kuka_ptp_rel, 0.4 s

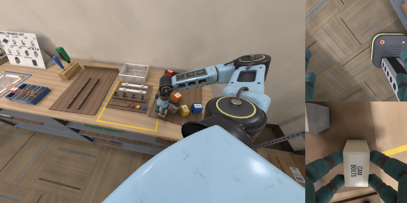R joints 72 87 -99 128 -109 69 115, 330 -332 844, 0 0 -100, -33 94 0, 30, tips 18 -22 131, 19 24 131, -19 23 131, -19 -23 131. L joints 3 104 18 105 -70 106 -70, 377 426 1142, 0 0 -100, 0 -100 0, 112, tips 19 66 131, 19 -66 131, -19 -66 131, -19 66 131. Torso joints 709. Base. Head -41 53. Camera 108 -49 1401, 45 -40 -80, -66 -75 0

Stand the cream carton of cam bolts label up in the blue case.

R: PTP_REL {A1 4.52, A2 0.52, A3 5.58, A4 2.73, A5 6.53, A6 8.04, A7 -0.96}
R: GRIP(12.4)
R: SET_thumb({thumb_x 0.0, thumb_y 10.2, thumb_z -4.0})
R: SET_index({index_x 0.0, index_y -15.3, index_z -7.9})
R: SET_middle({middle_x 0.0, middle_y -15.2, middle_z -8.0})
R: SET_ring({ring_x 0.0, ring_y 15.2, ring_z -7.0})
